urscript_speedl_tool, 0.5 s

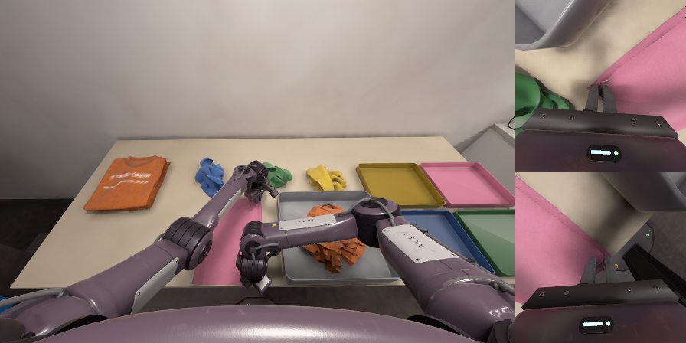R -17 741 123, 0 100 0, 69 0 -72, 16. L -6 740 443, 0 100 0, -72 0 -69, 7. Base. Head 0 50. Camera 762, -1 77 64, 100 1 0

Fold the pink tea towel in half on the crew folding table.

speedl(in_tool([0.002, 0.020, 0.000, 0.00, 0.00, 0.00]), a=5) # right
rq_move(186) # right
speedl(in_tool([0.000, -0.023, -0.001, -0.01, 0.00, 0.00]), a=5) # left
rq_move(184) # left
set_base([0.000, 0.000, 0.000])
set_head([0.00, 0.00])
